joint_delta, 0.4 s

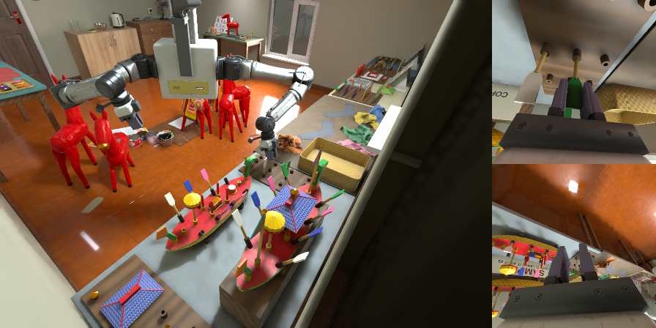R joints 80 42 -65 108 -79 99 150, 473 -158 1080, -13 24 -96, -99 -14 10, 20. L joints 90 78 -122 125 49 -70 110, 382 432 850, 22 26 -94, -77 64 0, 24. Torso joints 322. Base. Camera 1337 208 1552, -78 8 -62, 6 100 4

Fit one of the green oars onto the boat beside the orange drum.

R500500500500500500500501 L511509510510514485488477
